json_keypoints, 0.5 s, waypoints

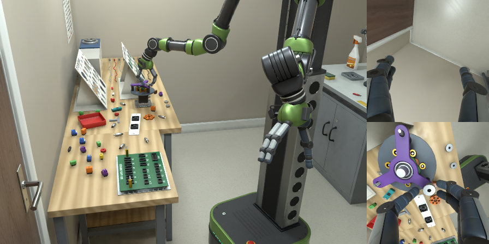R 424 -607 953, -6 5 -100, -83 55 7, 34, tips 0 -26 145, 12 25 147, -12 25 146. L 532 686 1184, 33 34 -88, -94 6 -33, 126, tips 0 75 145, 12 -74 147, -12 -74 147. Base. Camera 1101 1258 1654, -40 -81 -43, -90 44 1
{"right": {"points": [430.6, -612.0, 1072.6, 446.4, -621.2, 951.0, 401.5, -591.8, 954.8], "thumb": [0.0, -26.0, 145.2], "index": [11.5, 25.0, 146.5], "middle": [-11.5, 24.8, 146.3]}, "left": {"points": [491.5, 644.2, 1289.2, 462.8, 690.1, 1159.5, 600.3, 680.9, 1208.2], "thumb": [0.0, 75.2, 145.4], "index": [11.5, -74.1, 146.5], "middle": [-11.5, -74.1, 146.5]}, "base": [0.0, 0.0, 0.000]}

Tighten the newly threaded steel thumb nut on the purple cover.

{"right": {"points": [430.7, -606.3, 1072.5, 448.7, -607.5, 950.8, 395.1, -602.3, 954.8], "thumb": [0.0, -25.4, 145.2], "index": [11.5, 25.7, 146.5], "middle": [-11.5, 24.0, 146.2]}, "left": {"points": [491.4, 644.2, 1289.1, 462.8, 690.2, 1159.4, 600.2, 681.0, 1208.2]}, "base": [0.1, 0.0, 0.001]}
